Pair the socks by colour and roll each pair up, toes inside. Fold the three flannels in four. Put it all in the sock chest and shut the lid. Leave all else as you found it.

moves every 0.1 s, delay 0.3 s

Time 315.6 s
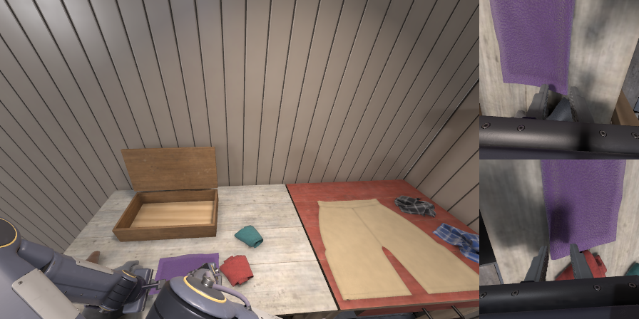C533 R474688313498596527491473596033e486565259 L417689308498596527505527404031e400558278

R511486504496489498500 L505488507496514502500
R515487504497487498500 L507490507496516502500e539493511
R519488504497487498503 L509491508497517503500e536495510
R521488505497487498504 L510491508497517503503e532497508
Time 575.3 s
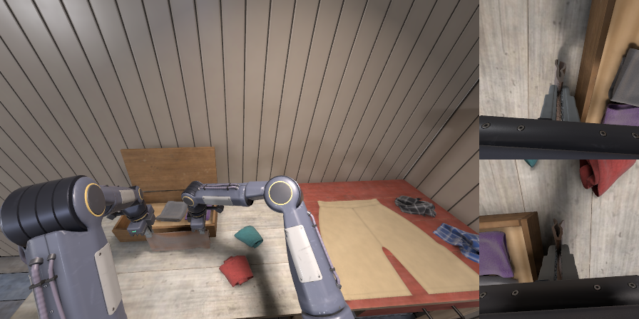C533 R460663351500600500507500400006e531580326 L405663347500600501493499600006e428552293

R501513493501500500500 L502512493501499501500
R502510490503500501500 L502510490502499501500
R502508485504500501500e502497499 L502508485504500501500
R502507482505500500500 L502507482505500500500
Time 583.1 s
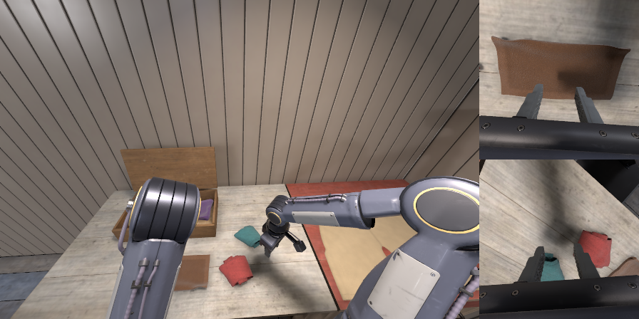C533 R530656328500600500429500430042e578549289 L434674324499600500400499493047e470553293

L500501499
L500507499
L500515499
L500524499
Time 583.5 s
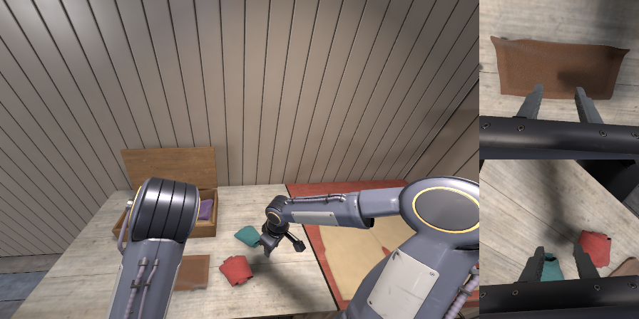C533 R530656328500600500429500430042e578549289 L434674324499600500400499493047e470553293

L500530499500499500500
L500530499e487517523
L500526499e488516520
L500522499e488514516
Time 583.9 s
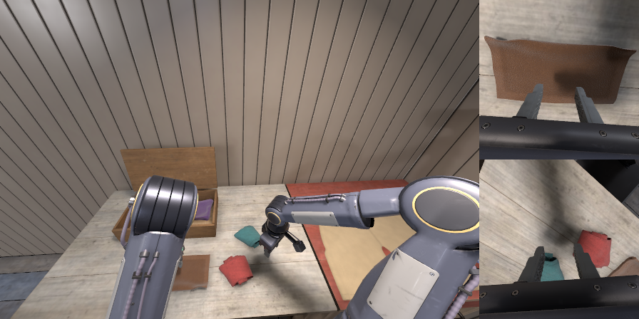C533 R530656328500600500429500430042e578549289 L434680324499600500400499493047e468556298

L500517499e489511513
L500513499e491508510
L500509499e493506507
L500506499e496505504
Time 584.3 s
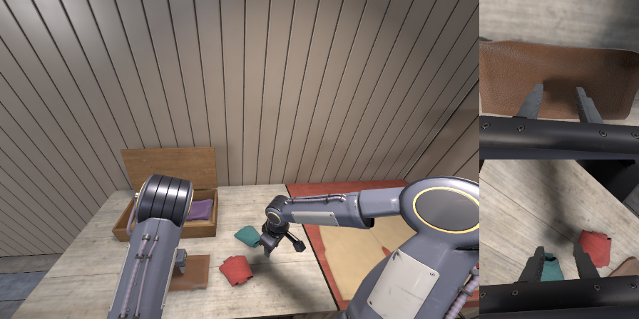C533 R530656328500600500429500430042e578549289 L434692324499600500400499492047e463562306

L500503499500500499497e498503503
L500501499500500499509e499502502
hold
hold
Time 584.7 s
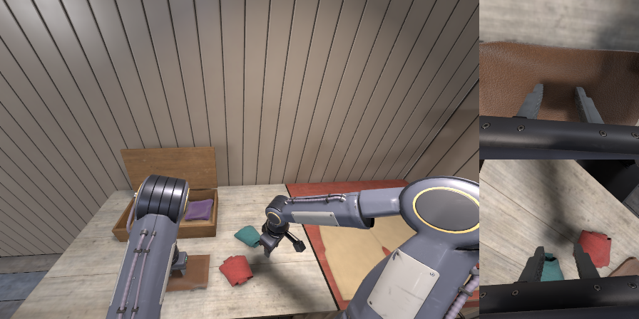C533 R530656328500600500429500430042e578549289 L434696324499600500400499492047e460565309

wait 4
L500501499500500500490
hold
hold
hold
L500501499500500500510
L500501499500500500509
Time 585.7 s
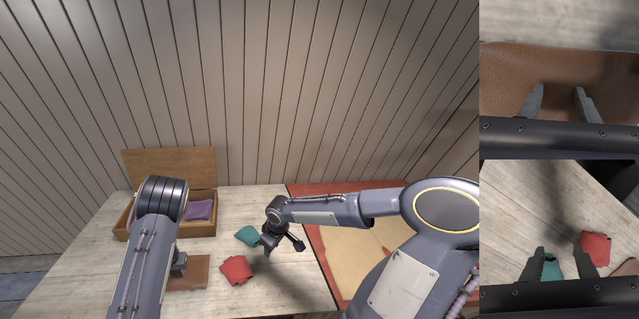C533 R530656328500600500429500430042e578549289 L434697324500600500400500492046e459565310

hold
hold
hold
hold
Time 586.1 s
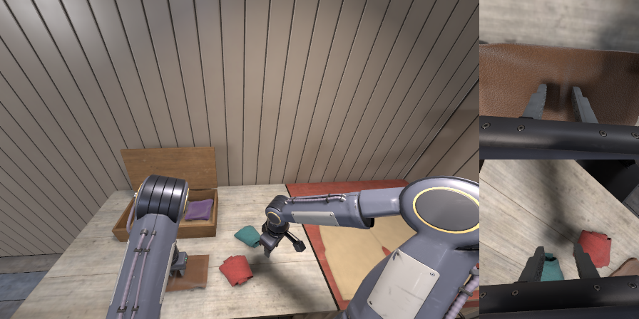C533 R530656328500600500429500430042e578549289 L434697324500600500400500492037e459565310

hold
L500501499500500500492
hold
hold
hold
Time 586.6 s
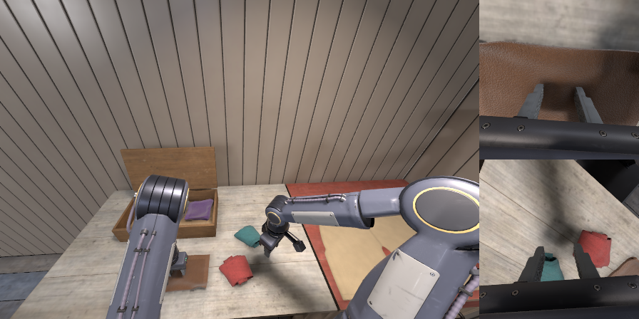C533 R530656328500600500429500430042e578549289 L434697324500600500400500492040e459565310

L500501499500500500492
hold
hold
hold
L500501499500500500490
